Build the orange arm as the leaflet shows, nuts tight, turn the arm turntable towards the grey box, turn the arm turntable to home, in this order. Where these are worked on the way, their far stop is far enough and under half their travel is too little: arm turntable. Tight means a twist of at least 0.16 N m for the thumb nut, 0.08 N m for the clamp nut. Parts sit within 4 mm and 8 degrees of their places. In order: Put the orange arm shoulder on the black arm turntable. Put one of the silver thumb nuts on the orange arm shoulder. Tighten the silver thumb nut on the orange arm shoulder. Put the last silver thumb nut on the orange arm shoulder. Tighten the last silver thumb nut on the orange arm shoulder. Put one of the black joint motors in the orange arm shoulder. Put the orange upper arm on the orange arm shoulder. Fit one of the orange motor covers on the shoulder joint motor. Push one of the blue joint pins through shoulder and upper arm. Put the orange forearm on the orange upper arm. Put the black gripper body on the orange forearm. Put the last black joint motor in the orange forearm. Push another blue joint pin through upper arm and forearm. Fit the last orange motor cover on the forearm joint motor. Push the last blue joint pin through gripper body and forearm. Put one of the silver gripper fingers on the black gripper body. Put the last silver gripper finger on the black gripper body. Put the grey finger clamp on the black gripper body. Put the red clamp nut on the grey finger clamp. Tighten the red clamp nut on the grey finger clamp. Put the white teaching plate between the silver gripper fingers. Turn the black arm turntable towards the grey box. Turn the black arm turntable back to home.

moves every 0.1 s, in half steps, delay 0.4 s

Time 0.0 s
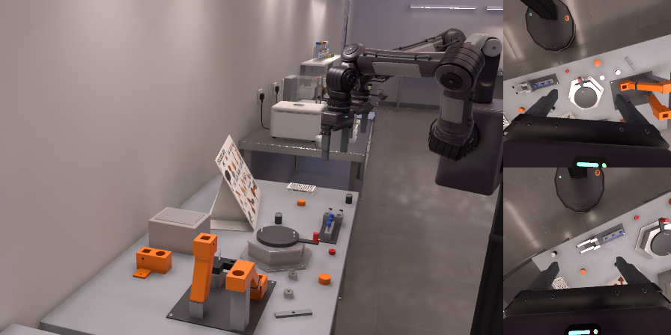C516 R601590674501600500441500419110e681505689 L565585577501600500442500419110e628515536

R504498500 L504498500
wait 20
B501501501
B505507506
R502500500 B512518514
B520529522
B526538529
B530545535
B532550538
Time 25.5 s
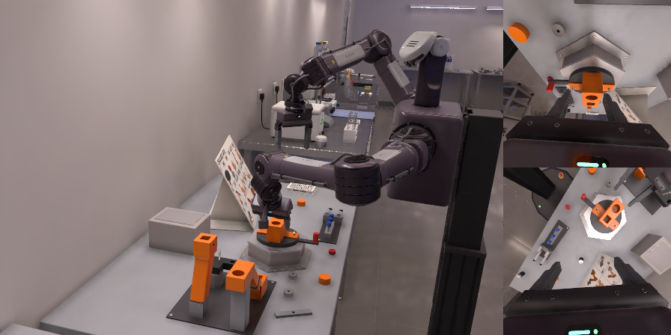C516 R539595632501600499410500457099e609509667 L527643583520579558406499534061e563572486

R503512516500536500500 L509498487488508505500
R505510516500536500500 L509498487490508505500
R505510516500536500495 L509500489490508505500
R505510514500534500500 L511502489490508505500
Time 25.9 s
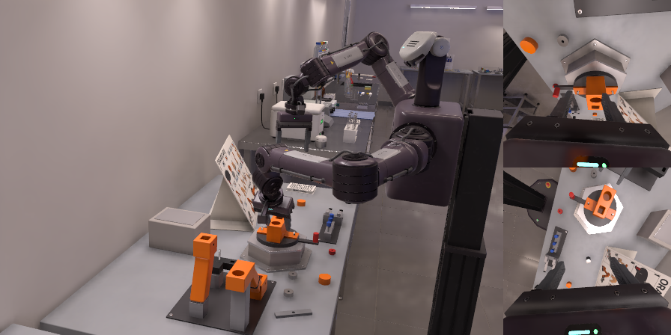C516 R539598635500600499401500484086e608512672 L528642580521584550409498541053e561571487

R505510516500534500496 L511502489490508505500
R505510516500536500500 L509502489490508505503
R503512516500536500497 L509504489490508503497
R503512516500536502500 L509506491490508503500
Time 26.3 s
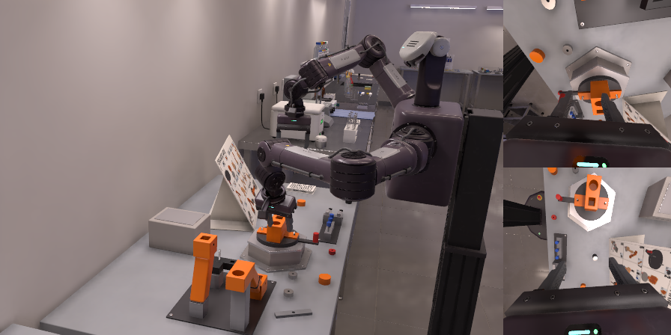C516 R540600638500600499401500512081e607514675 L529642577520589542411498546053e560571488

R505512516500536502497 L509508491490510505496
R505512516500536500500 L511508491489510507506
R505514516500536500497 L511510491491508507490
R505514516500536500500 L511512491492510505500
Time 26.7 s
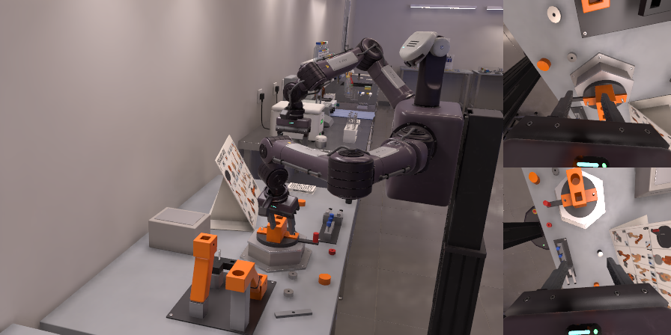C516 R540603642500600499408500539074e605517679 L531644574520592534414499552053e559570489

R505514514500536500497 L511514489492510505500
R503514516500536500500 L511516491493510508500
R505514516500536500497 L513518493493510508500
R505514514500536500500 L511518493491510507500
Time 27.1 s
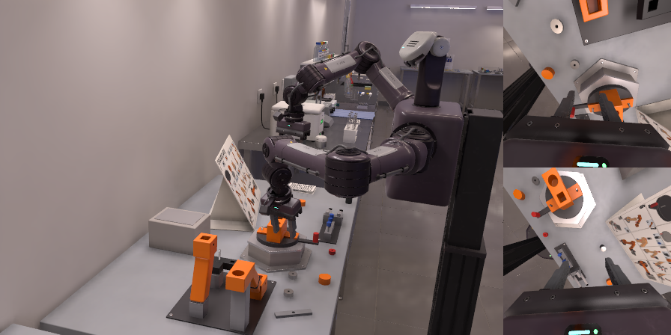C516 R541606645499600499423500564068e605520683 L533646572517595526418499558046e558570490

R503514514500536500497 L511520493491510507500e489496509
R503514514500536500500 L512522495493510508500
R505516514500536502497 L510522495493510508500
R505516514500536502500 L513524493491510507500
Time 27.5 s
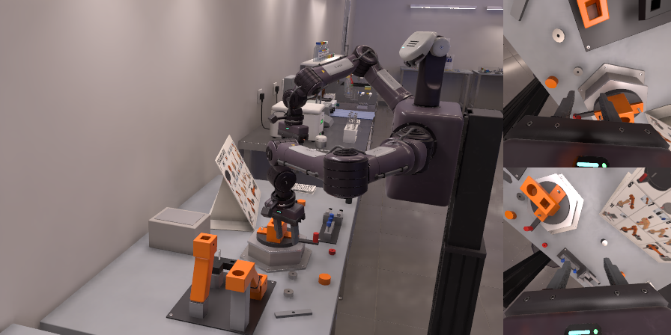C516 R541610648500600500444500583062e604523687 L535650570514597519423499564046e557570491

R503514514500536500497 L512524495493508508503
R503514514500534500500 L510524495493508508500
R503516514500536500497 L510524495491510507500
R505514514500536500500e498510506 L510522495491510507495
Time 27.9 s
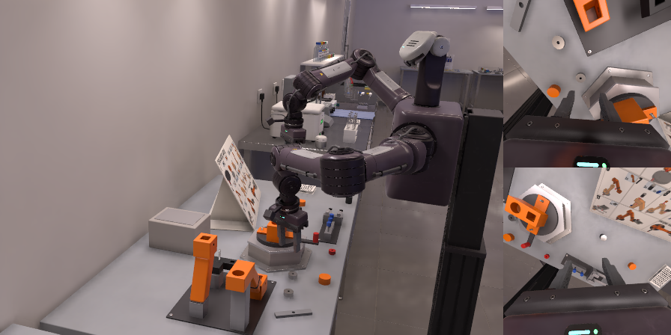C516 R541613651499600500469500595056e603526690 L536656568510599512429499570046e556570492

R505514516500534500497e502502502 L510522495493510508500
R505512514500532500500e500504502 L510520495493510508500
R503512512500530500500e498508506 L508518495494508506505
R503510510500524500500 L506514496496506504500
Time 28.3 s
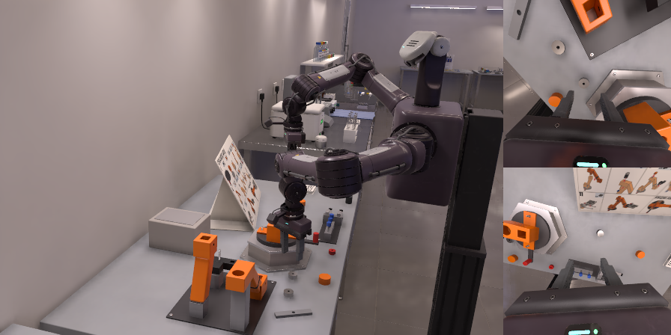C516 R541617654499600500497500600050e603530693 L538661567505600506434499575049e554572494

R504506506500516500500 L506510498498504504500
hold
R504498500500502502503 L504500500
hold
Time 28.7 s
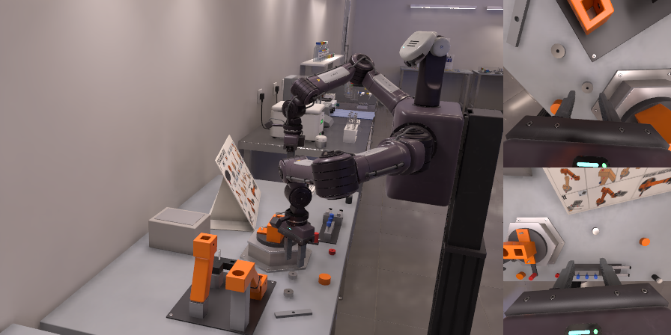C516 R541620657500600500521500598047e603531694 L540666565501600501440500580044e552573496

hold
R502500502
R502500502500500500503
R502500500500500500496
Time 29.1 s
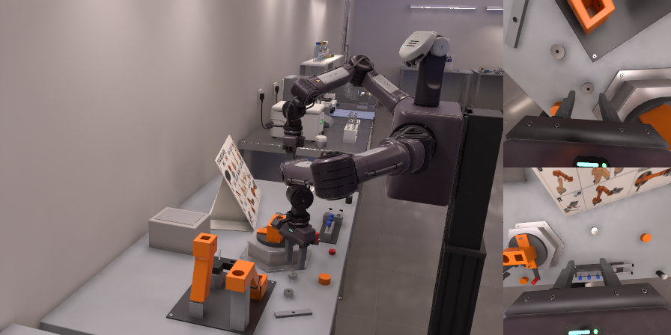C516 R542620657499600500527500596047e603532695 L540667565500600500441500580044e552574496

R504498500
hold
R504498502500500500506
hold
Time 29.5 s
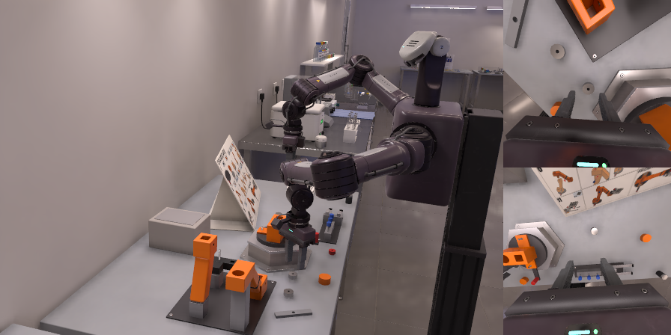C516 R541621657499600500527500596050e603532695 L540667565500600500441500580044e552574496

R502500500
hold
L502502500500500500503
L500506502500498500500
L500508502
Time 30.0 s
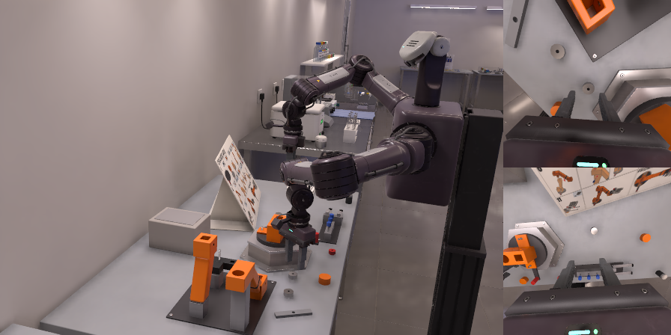C516 R542620657499600500527500596046e603532695 L540667565500600500441500580044e552574496

L500510500498498500500
L502510500498498500495
L502510502500498502500
L502510500500496502500
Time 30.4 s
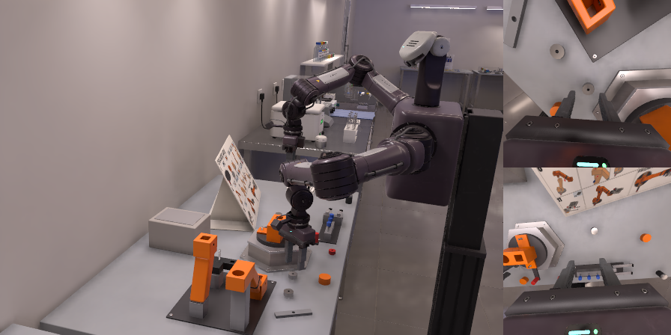C516 R541621657499600500527500596046e603532695 L540668565500600500440500580044e552574497

L502510500500496500505
L502508502
L502508502
L502510500
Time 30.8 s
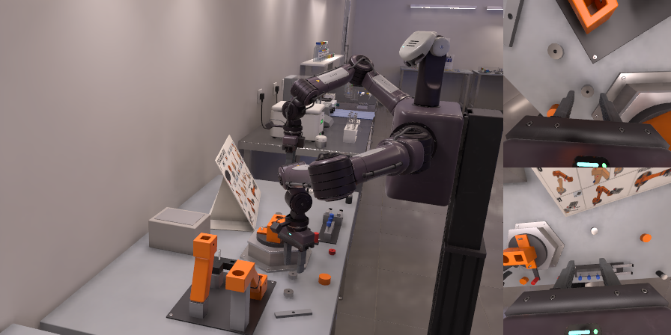C516 R541621657499600500527500596046e603532695 L540671565500600499439500579047e551575498

L502510500
L502510500
L502510500
L500508500
